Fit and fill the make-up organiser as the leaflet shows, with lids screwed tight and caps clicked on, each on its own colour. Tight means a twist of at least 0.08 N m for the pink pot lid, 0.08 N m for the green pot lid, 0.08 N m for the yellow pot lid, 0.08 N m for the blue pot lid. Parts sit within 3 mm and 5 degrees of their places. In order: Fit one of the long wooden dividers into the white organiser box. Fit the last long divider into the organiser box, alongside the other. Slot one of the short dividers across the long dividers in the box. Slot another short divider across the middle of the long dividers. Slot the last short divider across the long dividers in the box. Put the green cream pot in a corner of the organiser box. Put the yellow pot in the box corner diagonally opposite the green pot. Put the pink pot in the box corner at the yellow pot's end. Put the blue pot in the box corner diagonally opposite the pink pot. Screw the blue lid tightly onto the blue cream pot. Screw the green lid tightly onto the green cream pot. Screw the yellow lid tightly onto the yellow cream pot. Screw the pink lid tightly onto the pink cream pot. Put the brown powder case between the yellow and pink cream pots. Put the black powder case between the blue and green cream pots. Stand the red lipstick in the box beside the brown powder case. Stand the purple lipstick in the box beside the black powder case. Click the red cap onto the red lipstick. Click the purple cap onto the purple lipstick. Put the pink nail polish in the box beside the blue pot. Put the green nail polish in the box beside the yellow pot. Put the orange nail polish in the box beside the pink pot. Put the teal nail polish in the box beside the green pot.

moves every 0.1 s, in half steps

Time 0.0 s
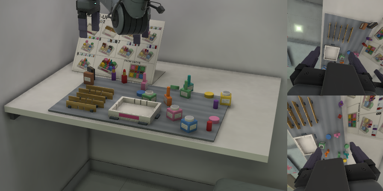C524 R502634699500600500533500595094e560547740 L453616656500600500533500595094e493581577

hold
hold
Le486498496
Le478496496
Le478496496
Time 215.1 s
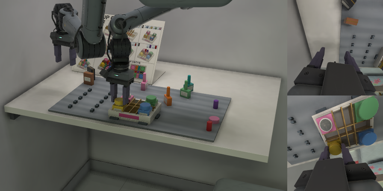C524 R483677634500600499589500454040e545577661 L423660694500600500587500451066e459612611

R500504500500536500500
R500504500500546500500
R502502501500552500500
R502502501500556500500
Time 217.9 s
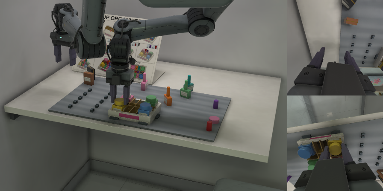C524 R483677634500600500406500535040e556598646 L423660693500600500587500451066e459612611

R500502500500558500500e502500499
R500502500500558500500
R502502499500558500500e503502497
R502502499500556500500e501498504
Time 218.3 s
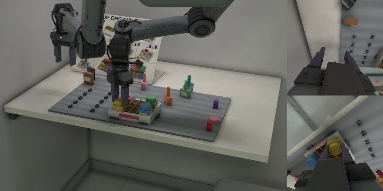C524 R483677634500600500430500572040e556598645 L423660694500600500587500451066e459612611

R500502500500556500500e501498502
R500502500500558500500e500500500
R502502499500558500500e501502498
R502502499500558500500
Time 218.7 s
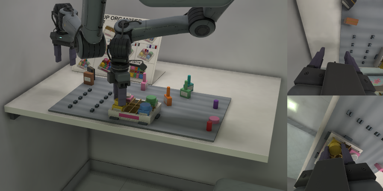C524 R483677634500600500467500595040e556598645 L422660694500600500587500451066e459612611

R502502499500558500500e501504496
R502502499500556500500e499498502
R500504500500556500500e498498501
R500502500500558500500e498502499
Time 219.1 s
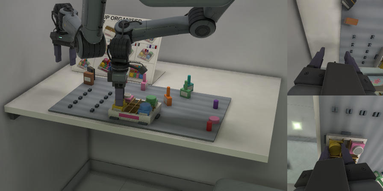C524 R483677634500600499505500600040e557598644 L423660694500600500587500451066e459612611

R502502499502558499500e499502498
R502502499502556499500e500500500
R502502499500556500500e498498501
R502502499499558498500e498500501
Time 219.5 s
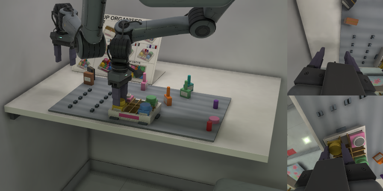C524 R483677634500600500552500585040e557599645 L423660694500600500587500451066e459612611

R502502499499558498500e498500499
R502504499500556500500e499500498
R502500499500500500500e500500500
hold
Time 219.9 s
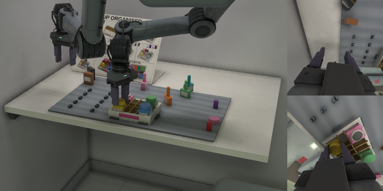C524 R483677634500600500566500575040e557599644 L423660694500600499587500451066e459612611

hold
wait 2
R498500501500500500514
R498500501500500500513
R500498500
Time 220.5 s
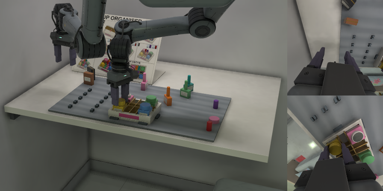C524 R483677634500600500565500576042e556599644 L423660694500600500587500451066e459612611

hold
hold
hold
R500500500500488500500
R500500500500474500500
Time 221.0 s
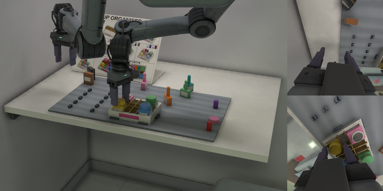C524 R483677634500600500565500576053e556599645 L423660693500600500587500451066e459612611

R498500501500458500500
R498500501500440500500
R500500500500420500500
R500500500500404500500
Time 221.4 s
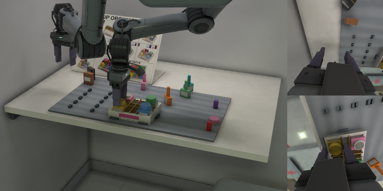C524 R483677634500600500523500597053e555595649 L423660693500600500587500451066e459612611

R500500500500396500500
R500500500500394500500
R500500500500394500500
R500500500500396500500
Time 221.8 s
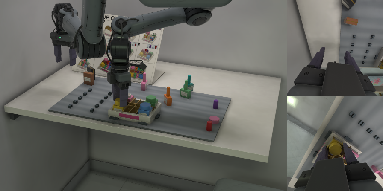C524 R483677634500600501446500584053e552589654 L423660694500600499587500451066e459612611

R500498500500396500500
R500500500500396500500e479464524
R500500500500396500500
R500498500498394501500
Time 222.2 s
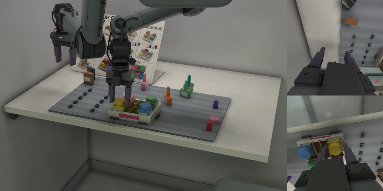C524 R483677634500600501405500530053e547582659 L423660693500600499587500451066e459612611

R500500500498394501500
R500500500500396500500e489482505
R500500500500396500500e498498499
R502500499500396500500e503506497
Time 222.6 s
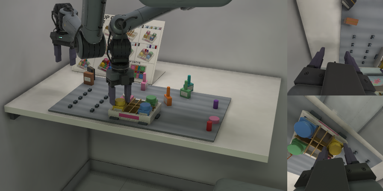C524 R484677634500600500417500444053e545578661 L423660694500600500587500451066e459612611

R500500500500396500500e504506499
R500500500500398500500e501500502
R500500500500414500500e502502499
R500500500500432500500
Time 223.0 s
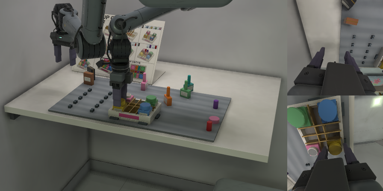C524 R484677634500600500476500403053e545579661 L423660693500600500587500451066e459612611

R500500500500448500500e499496502
R498500501500460500500e504506499
R500500500500478500500
R500500500500492500500
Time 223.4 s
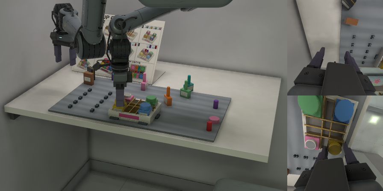C524 R484677634500600500507500400053e545579660 L423660693500600499587500451066e459612611

R501500502
hold
R500500500500502500492
R500500500
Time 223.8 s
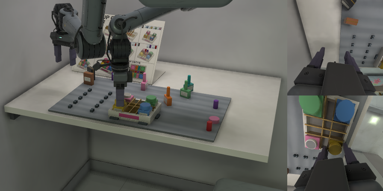C524 R484677634500600500507500400053e545579661 L423660694500600500587500451066e459612611

hold
hold
hold
R500500500500500500492
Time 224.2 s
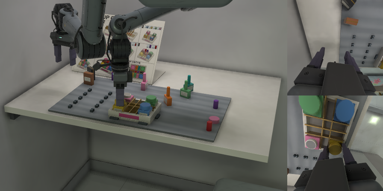C524 R484677634500600500507500400045e545579661 L423660694500600500587500451066e459612611

hold
R500500500500500500492
hold
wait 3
R500500500500502500500
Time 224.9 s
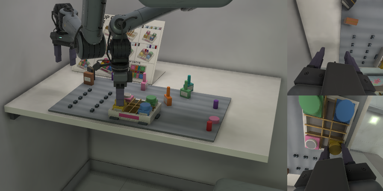C524 R484677634500600500507500400040e545579661 L423660693500600500587500451066e459612611

R500502500500508500500
R500502500500514500500
R500504500500520500500
R500502500500526500500
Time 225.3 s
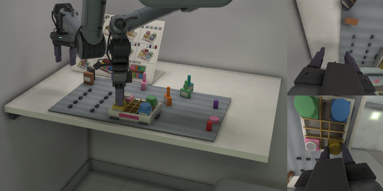C524 R484677634500600500495500400040e546580660 L423660694500600500587500451066e459612611

R500502500500530500500
R500502500500532500500
R500502500500534500500
R500502500500534500500
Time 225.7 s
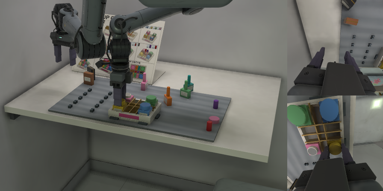C524 R484677634500600500474500404040e547582659 L423660693500600499587500451066e459612611

R500502500500532500500
R500502500500532500500
R500502500500534500500
R500502500500534500500
